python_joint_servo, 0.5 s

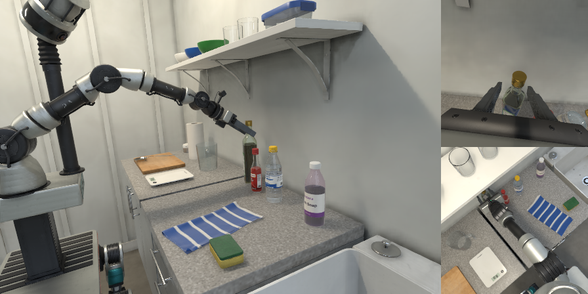R joints -84 53 6 60 -17 13 13, 65 867 237, 5 81 -58, 100 -6 0, 70. Torso joints 249. Camera 1058 249 438, -88 42 -22, 44 89 -7
arm.servo_j([-1.468, 0.926, 0.106, 1.048, -0.294, 0.225, 0.227])
arm.gripper.move(0.070)
torso.move(0.249)

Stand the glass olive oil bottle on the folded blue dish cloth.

arm.servo_j([-1.456, 1.018, 0.143, 0.895, -0.294, 0.279, 0.192])
